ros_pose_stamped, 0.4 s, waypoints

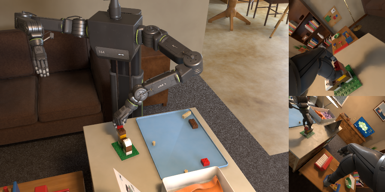R 440 -225 358, 0 0 -100, 79 61 0, 81, tips 13 -10 103, 18 89 104, 3 90 105, -11 90 102, -24 88 86. L 466 159 117, 1 -3 -100, -69 73 -3, 13, tips 13 -24 103, 13 -63 106, 5 -37 55, -8 -34 49, -17 -32 45. Base. Camera 1500 554 1054, -80 -21 -57, -26 96 1
right_pose: {position: {x: 0.4402, y: -0.2255, z: 0.3576}, orientation: {x: -0.442, y: -0.897, z: 0.000, w: 0.000}}
right_gripper: {position: 0.0806}
right_thumb: {thumb_x: 0.0125, thumb_y: -0.0103, thumb_z: 0.1033}
right_index: {index_x: 0.0177, index_y: 0.0890, index_z: 0.1043}
right_middle: {middle_x: 0.0033, middle_y: 0.0895, middle_z: 0.1053}
right_ring: {ring_x: -0.0105, ring_y: 0.0899, ring_z: 0.1022}
right_little: {little_x: -0.0237, little_y: 0.0879, little_z: 0.0857}
left_pose: {position: {x: 0.4661, y: 0.1587, z: 0.1170}, orientation: {x: -0.369, y: 0.929, z: -0.015, w: 0.000}}
left_gripper: {position: 0.0130}
left_thumb: {thumb_x: 0.0133, thumb_y: -0.0242, thumb_z: 0.1031}
left_index: {index_x: 0.0127, index_y: -0.0629, index_z: 0.1061}
left_middle: {middle_x: 0.0053, middle_y: -0.0367, middle_z: 0.0545}
left_ring: {ring_x: -0.0081, ring_y: -0.0335, ring_z: 0.0493}
left_little: {little_x: -0.0171, little_y: -0.0319, little_z: 0.0455}
base: {forward: 0.0000, left: 0.0000, turn_left: 0.000}

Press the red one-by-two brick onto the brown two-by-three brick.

right_pose: {position: {x: 0.4402, y: -0.2255, z: 0.3575}, orientation: {x: -0.442, y: -0.897, z: 0.000, w: 0.000}}
right_index: {index_x: 0.0178, index_y: 0.0890, index_z: 0.1043}
right_ring: {ring_x: -0.0106, ring_y: 0.0899, ring_z: 0.1022}
left_pose: {position: {x: 0.4632, y: 0.1585, z: 0.1131}, orientation: {x: -0.369, y: 0.929, z: -0.013, w: -0.002}}
left_gripper: {position: 0.0000}
left_thumb: {thumb_x: 0.0140, thumb_y: -0.0400, thumb_z: 0.0977}
left_index: {index_x: 0.0145, index_y: -0.0459, index_z: 0.1027}
left_middle: {middle_x: 0.0052, middle_y: -0.0367, middle_z: 0.0554}
left_ring: {ring_x: -0.0082, ring_y: -0.0337, ring_z: 0.0488}
left_little: {little_x: -0.0166, little_y: -0.0318, little_z: 0.0457}
